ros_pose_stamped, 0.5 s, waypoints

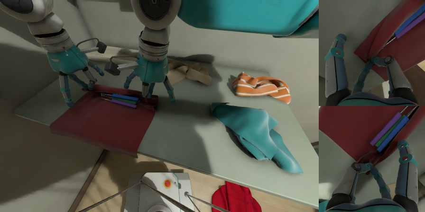R 382 31 820, 3 14 -99, 95 -30 -1, 0, tips 0 -6 121, 76 0 122, 0 3 119, -76 0 122. L 418 236 816, 0 0 -100, -27 -96 0, 0, tips 0 7 121, 75 0 122, 0 -4 119, -76 0 122. Base. Head 0 52. Camera 152 0 1054, 61 0 -79, 0 -100 0
right_pose: {position: {x: 0.3822, y: 0.0313, z: 0.8197}, orientation: {x: -0.805, y: -0.589, z: -0.055, w: 0.046}}
right_gripper: {position: 0.0000}
right_thumb: {thumb_x: 0.0000, thumb_y: -0.0060, thumb_z: 0.1214}
right_index: {index_x: 0.0755, index_y: 0.0000, index_z: 0.1218}
right_middle: {middle_x: 0.0000, middle_y: 0.0029, middle_z: 0.1187}
right_ring: {ring_x: -0.0755, ring_y: 0.0000, ring_z: 0.1221}
left_pose: {position: {x: 0.4177, y: 0.2356, z: 0.8161}, orientation: {x: -0.991, y: 0.135, z: -0.001, w: 0.001}}
left_gripper: {position: 0.0000}
left_thumb: {thumb_x: 0.0000, thumb_y: 0.0074, thumb_z: 0.1206}
left_index: {index_x: 0.0752, index_y: 0.0000, index_z: 0.1217}
left_middle: {middle_x: 0.0000, middle_y: -0.0040, middle_z: 0.1192}
left_ring: {ring_x: -0.0757, ring_y: 0.0000, ring_z: 0.1218}
base: {forward: 0.0000, left: 0.0000, turn_left: 0.000}
head: {pan: 0.000, tilt: 0.908}

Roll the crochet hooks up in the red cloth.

right_pose: {position: {x: 0.3624, y: 0.0317, z: 0.8208}, orientation: {x: -0.804, y: -0.589, z: -0.065, w: 0.053}}
right_thumb: {thumb_x: 0.0000, thumb_y: 0.0174, thumb_z: 0.1021}
right_index: {index_x: 0.0756, index_y: 0.0000, index_z: 0.1219}
right_middle: {middle_x: 0.0000, middle_y: -0.0248, middle_z: 0.0923}
right_ring: {ring_x: -0.0753, ring_y: 0.0000, ring_z: 0.1219}
left_pose: {position: {x: 0.4130, y: 0.2375, z: 0.8159}, orientation: {x: -0.991, y: 0.134, z: -0.001, w: 0.001}}
left_thumb: {thumb_x: 0.0000, thumb_y: -0.0138, thumb_z: 0.1033}
left_index: {index_x: 0.0748, index_y: 0.0000, index_z: 0.1218}
left_middle: {middle_x: 0.0000, middle_y: 0.0244, middle_z: 0.0914}
left_ring: {ring_x: -0.0756, ring_y: 0.0000, ring_z: 0.1219}
head: {pan: -0.002, tilt: 0.908}
